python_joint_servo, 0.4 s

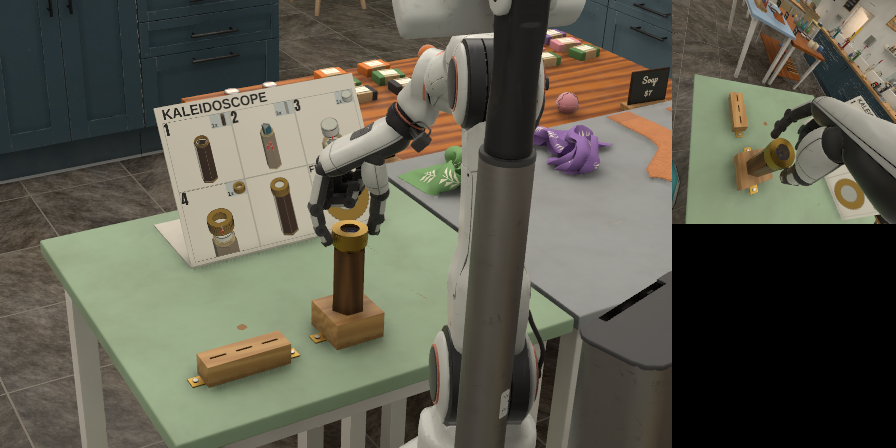R joints 41 6 110 21 72 -115, 505 -209 194, 0 0 -100, 82 58 -1, 26, tips -4 33 177, 48 98 178, 9 63 99, -14 59 88, -31 58 79. Torso joints 519. Camera -621 920 1043, 63 -62 -47, -69 -72 2
arm.servo_j([0.712, 0.099, 1.916, 0.368, 1.264, -2.016])
arm.gripper.move(0.026)
arm.move_thumb(-0.004, 0.033, 0.177)
arm.move_index(0.048, 0.098, 0.178)
arm.move_middle(0.009, 0.063, 0.099)
arm.move_ring(-0.014, 0.059, 0.088)
arm.move_little(-0.031, 0.058, 0.079)
torso.move(0.519)

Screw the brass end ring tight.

arm.gripper.move(0.002)
arm.move_thumb(0.004, 0.048, 0.177)
arm.move_index(0.042, 0.083, 0.176)
arm.move_middle(0.009, 0.063, 0.098)
arm.move_ring(-0.014, 0.059, 0.087)
arm.move_little(-0.030, 0.058, 0.078)
